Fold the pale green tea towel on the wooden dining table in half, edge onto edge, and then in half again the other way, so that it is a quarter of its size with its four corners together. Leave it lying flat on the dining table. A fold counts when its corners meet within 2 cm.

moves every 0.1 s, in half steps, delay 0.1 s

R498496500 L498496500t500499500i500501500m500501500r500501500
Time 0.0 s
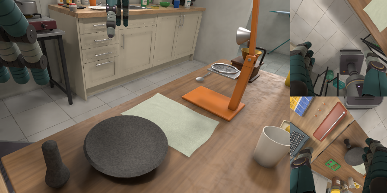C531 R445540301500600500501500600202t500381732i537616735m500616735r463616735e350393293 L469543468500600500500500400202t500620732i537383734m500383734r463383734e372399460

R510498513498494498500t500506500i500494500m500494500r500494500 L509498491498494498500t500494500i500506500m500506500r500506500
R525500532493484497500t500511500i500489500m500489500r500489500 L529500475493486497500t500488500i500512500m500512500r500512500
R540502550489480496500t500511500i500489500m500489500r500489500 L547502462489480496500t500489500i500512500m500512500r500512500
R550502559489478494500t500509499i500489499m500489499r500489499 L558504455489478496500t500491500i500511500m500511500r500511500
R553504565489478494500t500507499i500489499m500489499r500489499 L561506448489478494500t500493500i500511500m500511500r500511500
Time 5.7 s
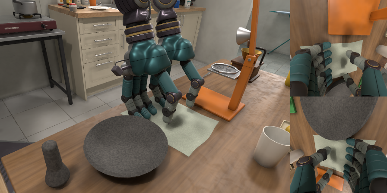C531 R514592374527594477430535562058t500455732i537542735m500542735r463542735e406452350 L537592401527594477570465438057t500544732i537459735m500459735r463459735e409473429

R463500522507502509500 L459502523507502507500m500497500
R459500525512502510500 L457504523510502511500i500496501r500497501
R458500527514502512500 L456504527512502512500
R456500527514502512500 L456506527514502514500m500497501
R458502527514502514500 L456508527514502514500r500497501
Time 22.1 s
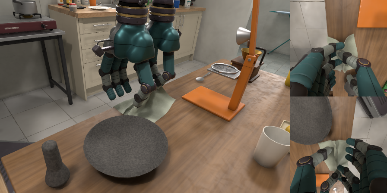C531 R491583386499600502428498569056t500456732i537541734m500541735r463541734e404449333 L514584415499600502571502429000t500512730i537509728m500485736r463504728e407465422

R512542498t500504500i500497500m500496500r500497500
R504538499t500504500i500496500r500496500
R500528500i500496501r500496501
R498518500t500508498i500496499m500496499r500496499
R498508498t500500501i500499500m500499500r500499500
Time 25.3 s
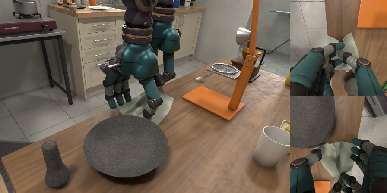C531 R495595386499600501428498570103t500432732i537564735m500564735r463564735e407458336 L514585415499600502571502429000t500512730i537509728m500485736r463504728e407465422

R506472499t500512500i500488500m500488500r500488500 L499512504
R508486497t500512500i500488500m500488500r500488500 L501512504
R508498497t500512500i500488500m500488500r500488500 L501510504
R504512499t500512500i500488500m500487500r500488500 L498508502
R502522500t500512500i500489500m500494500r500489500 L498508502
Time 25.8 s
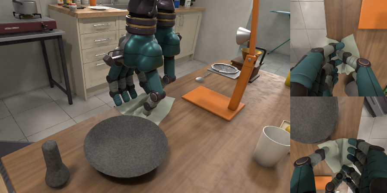C531 R498590385499600501428498570069t500449732i537546735m500546735r463546735e407457337 L515588416499600502571502429000t500512730i537509728m500485736r463504728e408470423

R500526498t500505500i500495500m500494500r500495500
R498524498t500505500i500497500m500496500r500497500
R496514501t500505499i500497499m500496499r500497499
R498504500t500515496i500492498m500492498r500492498
R498502502t500505499i500497499m500497499r500497499
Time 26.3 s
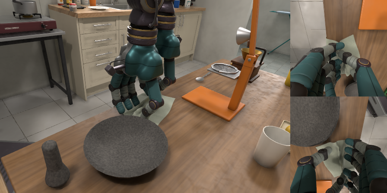C531 R498596385499600501428498570048t500460732i537536735m500536735r463536734e408461338 L515590416499600501571502429000t500512730i537509728m500485736r463504728e408471423

R498500500t500510498i500495499m500494499r500495499
Rt500508498i500494499m500494499r500495499
Rt500504500i500496500m500496500r500496500
Rm500498500
Rt500497502i500500501
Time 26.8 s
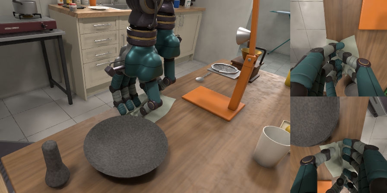C531 R498597385499600501428499570027t500473729i537528733m500528733r463528733e408461338 L515590416499600502571502429000t500512730i537509728m500485736r463504728e408471423

Rt500497502m500500501r500500501
Rt500496502i500501501
R496500501t500489503i500508502m500507502r500508502
R496504503t500472503i500526502m500525502r500525502
Rt500460502i500529502m500528502r500529502
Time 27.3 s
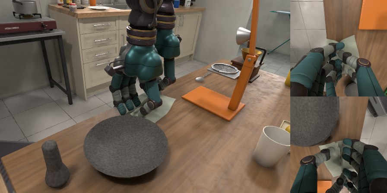C531 R498596385499600501428499570035t500468731i537531734m500531735r463532735e408461338 L515590416499600502571502429000t500512730i537509728m500485736r463504728e408471423

R496506501t500460501i500535500m500535500r500535500
Rt500465499i500530498m500531498r500529498
Rt500473498i500526497m500526497r500524497
Rt500479498i500508499m500518497 L496496501
Ri500497500m500506498
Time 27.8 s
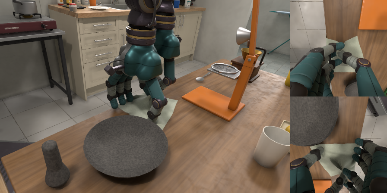C531 R498596386500600501428499570120t500426731i537575734m500574734r463572734e408461338 L515590416499600502571502429000t500512730i537509728m500485736r463504729e408472423

Rt500502501i500496501m500497501r500501500
Rt500520501i500492501m500487502r500490501
Rt500533499i500487500m500482501r500483500
Rt500536497i500485500m500482500r500482500
R494504501t500529496i500485499m500484499r500484499
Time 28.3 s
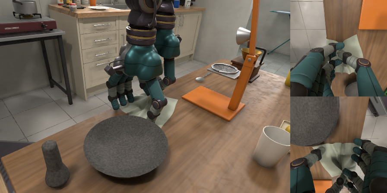C531 R498596385500600500428500570102t500438731i537566734m500568734r463564734e408461338 L515590416499600502571502429000t500512730i537509728m500485736r463504728e408471423

Rt500519498i500486499m500485499r500485499
R498502498500500500500t500509500i500487500m500487500r500488500
Rt500501501r500492500
Rt500497503m500495501r500495501
Ri500496501m500497501
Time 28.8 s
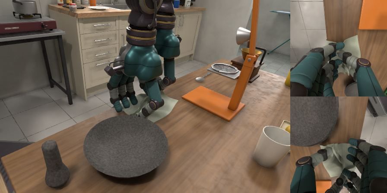C531 R498597386499600501428499570062t500460728i537550734m500550733r463546733e408461338 L515590416499600501571502429000t500512730i537509728m500485736r463504728e408471423

hold
Ri500498500m500498500r500498500
Ri500498500m500498500
Rt500497501
hold
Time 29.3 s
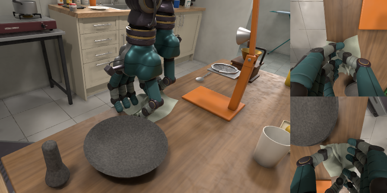C531 R498596386499600501428499570059t500460730i537547734m500547734r463543734e408461338 L515590416499600502571502429000t500512730i537509728m500485736r463504728e408471423

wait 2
Rt500496502r500499501
hold
R498502498t500495501i500501500r500500501
R498492498t500487502i500508501m500507501r500508501
R495478497502498500500t500474502i500520501m500519501r500522501
R493462495508498499500t500470501i500525500m500525500r500528500
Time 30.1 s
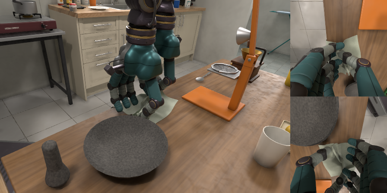C531 R498596385500600501428499569070t500452732i537550735m500550735r463547735e408460338 L515590416499600501571502429000t500511730i537509728m500485736r463504728e408471423

R490452498516496498500t500476500i500519499m500520500r500522499
R481456507520496497500
R474470516518496497500e490488447 L496496501
R484488517518496497500i500502500
R500502510516496500500
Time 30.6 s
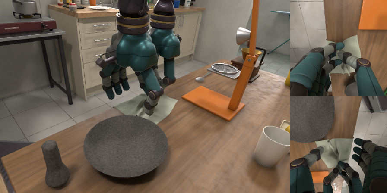C531 R494587388503599514425493566120t500425732i537572734m500573735r463573735e404451326 L515590416499600502571502429000t500511730i537509728m500485736r463504728e408471423

R505516503510498500500 L496498501
R501526504
R497528505
R496522503
R498512500
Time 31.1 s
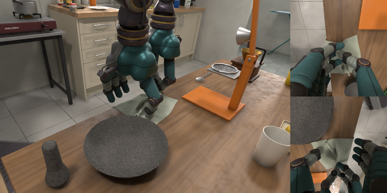C531 R495593389503598520425489565121t500424732i537573735m500573735r463573735e405456322 L515590416499600502571502429000t500511730i537509728m500485736r463504728e408471423

R498506500
hold
hold
hold
hold
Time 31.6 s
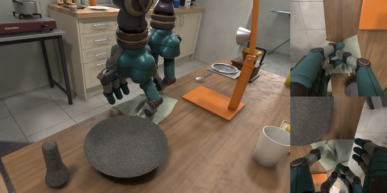C531 R495594389503598520425490565120t500425732i537573735m500573735r463573735e405457322 L515590416499600502571502429000t500511730i537509728m500485736r463504728e408471423

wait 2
Rt500499499
hold
R500500498
R504498497
R509498495
R517498491
R522498488
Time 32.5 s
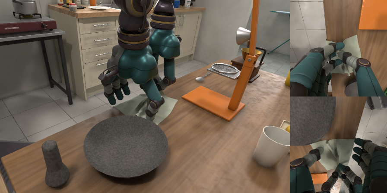C531 R496595389503598520425489565120t500425731i537573735m500573735r463573735e405458322 L515590416499600502571502429000t500511730i537509728m500485736r463504728e408471423

R524498488t500498501
R525498490
R525498492
R521500493
R517500493
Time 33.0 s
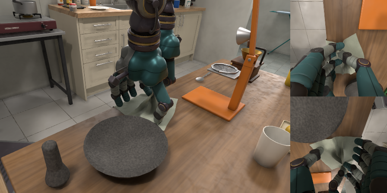C531 R503594386503598520425489565120t500425732i537573735m500573735r463573735e407464325 L515590416499600502571501429000t500511730i537509728m500485736r463504728e408471423

R512500496
hold
hold
Rt500497500
hold
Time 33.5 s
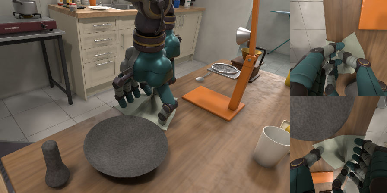C531 R506594385503598519425490565120t500425732i537573735m500573735r463573735e407466326 L515590416499600502571502429000t500511730i537509728m500485736r463504728e408471423

hold
hold
hold
Rt500497500
hold
hold
hold
Rt500497500
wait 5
R498484500t500502500i500496500m500497499r500496500
